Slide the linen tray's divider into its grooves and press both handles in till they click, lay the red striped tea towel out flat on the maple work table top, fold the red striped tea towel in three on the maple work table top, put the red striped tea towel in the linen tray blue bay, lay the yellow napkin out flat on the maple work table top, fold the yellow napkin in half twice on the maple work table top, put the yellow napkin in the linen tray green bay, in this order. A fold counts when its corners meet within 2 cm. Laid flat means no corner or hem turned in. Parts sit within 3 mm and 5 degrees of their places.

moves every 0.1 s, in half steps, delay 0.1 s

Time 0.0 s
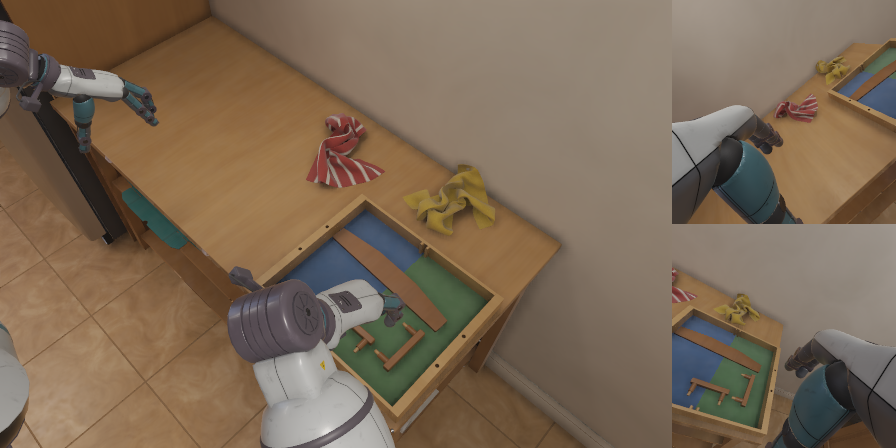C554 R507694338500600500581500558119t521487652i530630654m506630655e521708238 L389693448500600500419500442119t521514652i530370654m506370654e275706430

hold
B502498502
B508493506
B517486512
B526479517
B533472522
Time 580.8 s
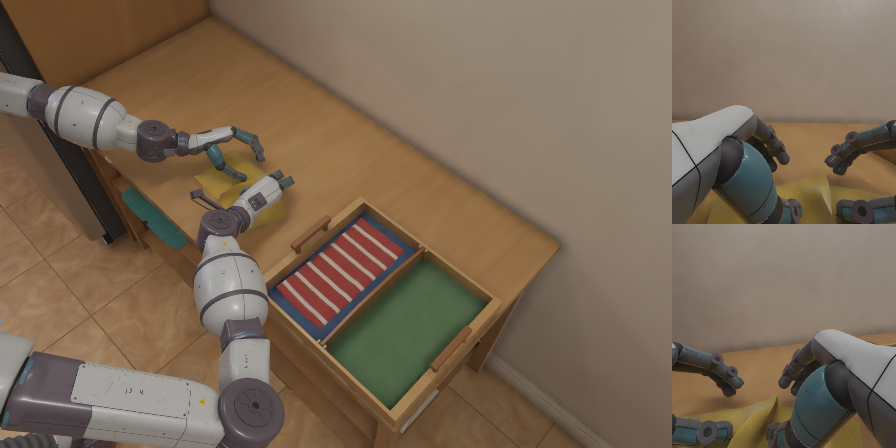C554 R453770476495568573586466538048t522525653i530593655m506594654e463732316 L440770494568568473437535430049t522476653i530407655m506407655e278711504

R496504510t499496501 L507504491t499502501
R496504510e501500513 L507504491t498503501e509496501
R494504511t498496501 L507504491
R495504509t498495500 L506504493t498505500
R496504506t498496500 L504506494
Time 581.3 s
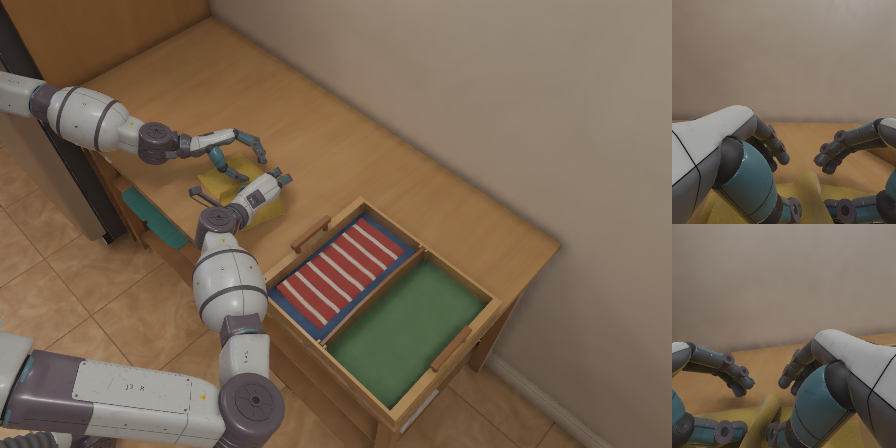C554 R452770478495568573586466538049t522524653i530593655m506594654e463732318 L442770492568568473437535430048t522475653i530407655m506407655e280710505

Rt498495500 Lt498505500
Lt498506500
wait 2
R502506499t498495500 L500504500t498507501
R503506497 L497504503
R505504491 L494504507
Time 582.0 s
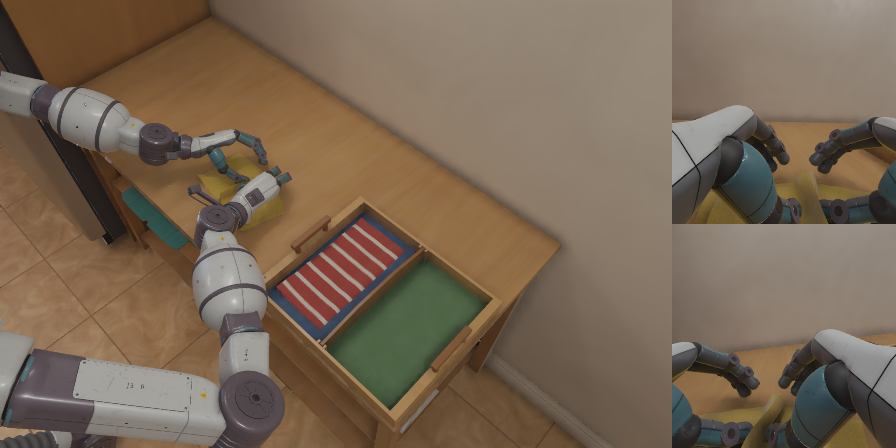C554 R451770479495568573586466538050t522523653i530593655m506594654e463733319 L442770491568568473437535430049t522476653i530407655m506407655e281710505

R508504488 L491506510
R510504487 L490506513t496506500
R510504487 L490506513t495505500
R510504487 L491506514
R510506487t496498501 L491506514t494504500
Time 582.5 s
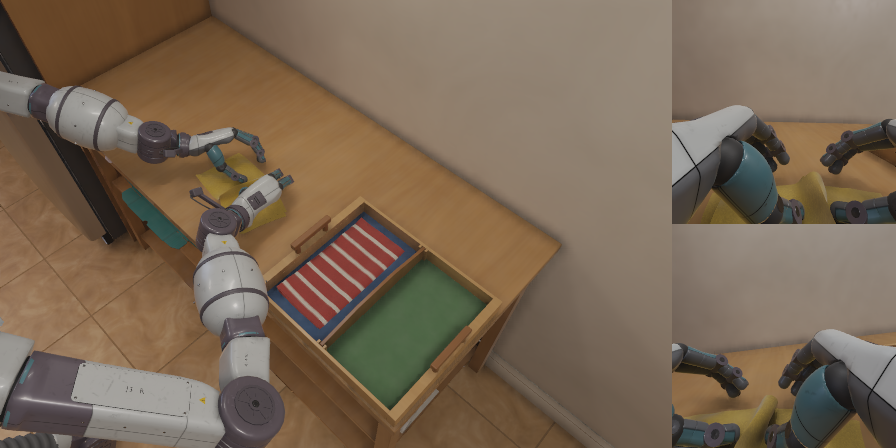C554 R453769476495568573586466538052t522521653i530593655m506594654e463732316 L441770493568568473437535430052t524479654i530407655m506407655e279710505

R510506487 L491506514t493503500
R510504487t495499500 L491506514t493502499
R512504487e506490487 L491506514t493502499
R513504488 L489506515t492501499
R513502488t494499500 L491504514
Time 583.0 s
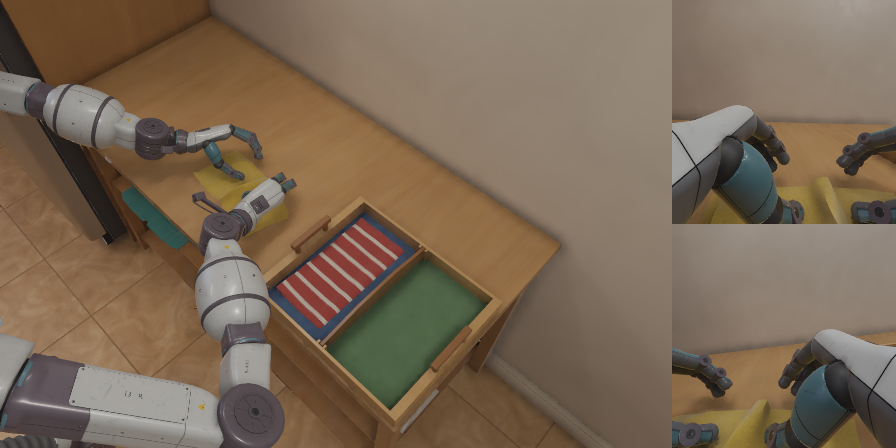C554 R455770473495568573586466538051t523522654i530593655m506594654e464731313 L439770496568568473437535430052t523479653i530407655m506407655e277710505

R509500490 L491502514
R505492491 L493494509t494501500
R500484494 L493486503
R485484489t498500499 L487484488
R468488485t503501499e499498492 L476488473t503499500e479486502
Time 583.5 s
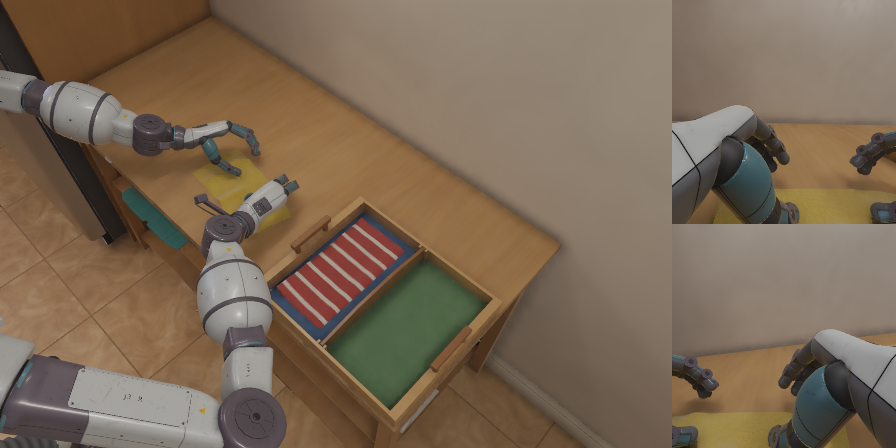C554 R456768471495568573586466538052t518521654i530593655m506594654e465729310 L437768498568568473437535430052t516479653i530407655m506407655e274708505

R451498479t504501500 L465494462t505498500
R447500480 L464496458
R452504483e494512496 L468500463
R466500490 L476500473
R483500494 L488500486t501499500
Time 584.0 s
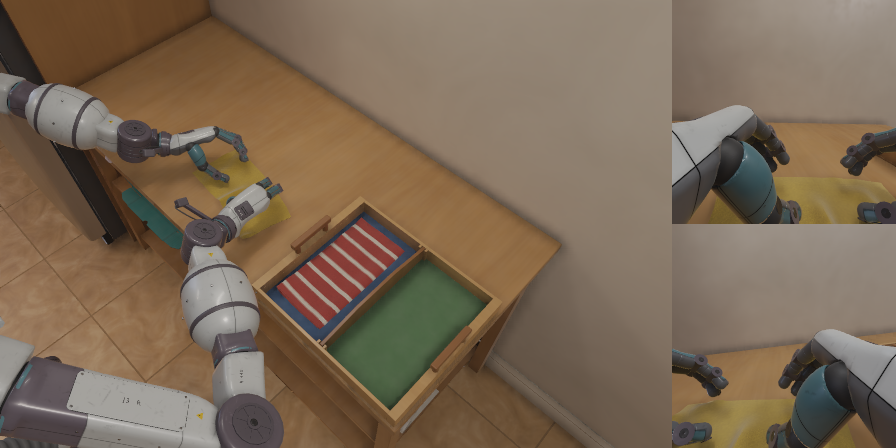C554 R445766466495568573586465538051t521522653i530593655m506594654e463731308 L429766490568568474438535430051t521478653i530407655m506407655e267708504

hold
hold
hold
R503504503 L501504504
R506508504 L502508506
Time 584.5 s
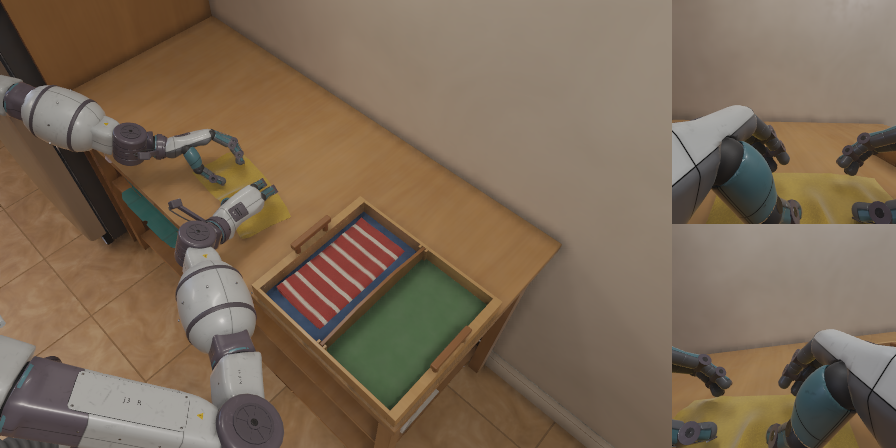C554 R444767466495568573586465538051t521522654i530593655m506594654e463732308 L428766488568568473437535430050t521477653i530407655m506407655e266708504

R507512506 L505514507
R504514505 L506516504
R501514504 L504516500
R500512504 L503512497
R496508506 L503506497
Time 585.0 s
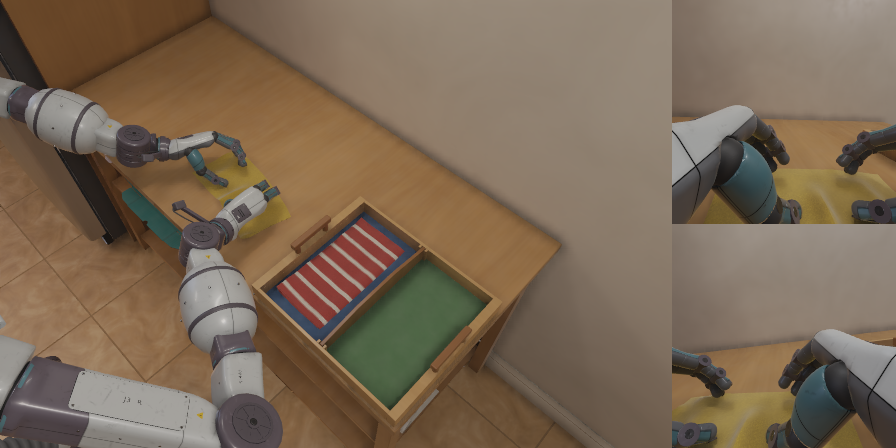C554 R445769467495568573586466538050t522523654i530593655m506594654e463733309 L429770489568568473437535430049t522477653i530407655m506407655e267710504

R494506507 L504504494
R495504509e500500511 L506504493
R495504509t499498500 L508504493t499502501
R495504509 L508504493t499503501
R495506509 L508504493
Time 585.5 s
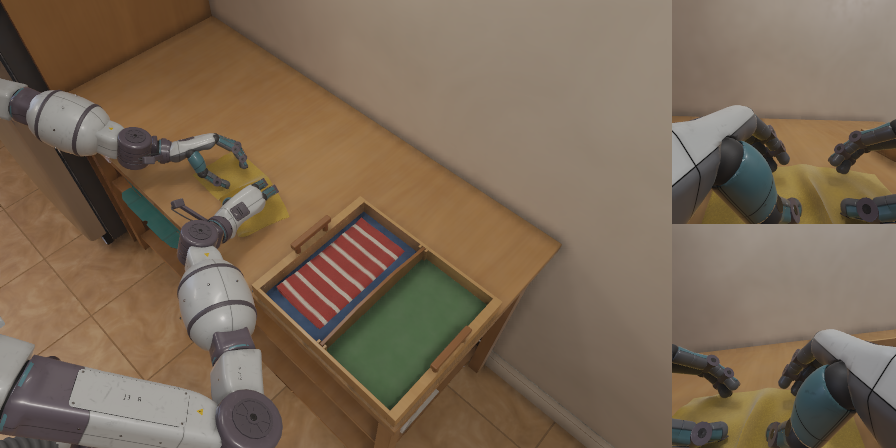C554 R443770468495568573586466538049t522525653i530593655m506594654e462733311 L430770488568568473437535430048t522475653i530407655m506407655e268711504

R495504509t498497500 L508504493t498504500
R493504509t498496500 L508504493t498505500
R493504509 L507504491e510496503
R494504511t498495500 L507504491t498505500
R496504510 L509504490t498506500
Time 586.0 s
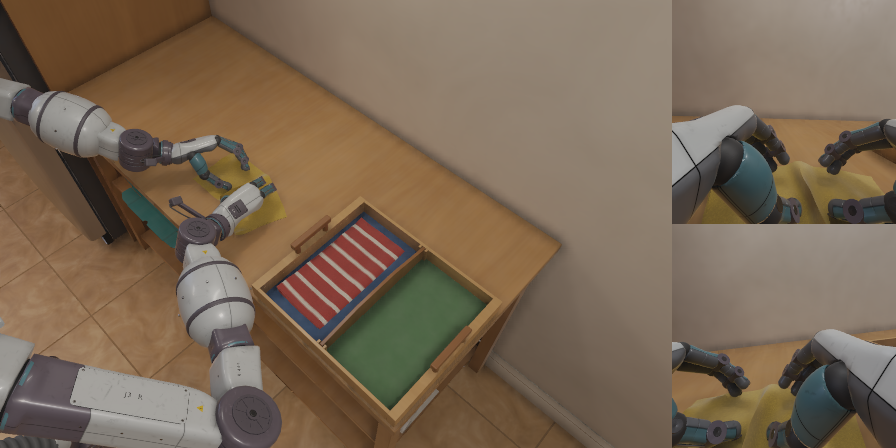C554 R442770470495568573586466538048t522525653i530593655m506594654e462734313 L431770486568568473437535430049t522476653i530407655m506407655e271710504

R496504510t498494500 L507506491
R495504509 L505506491
L504506494t498505501
hold
Rt498495501
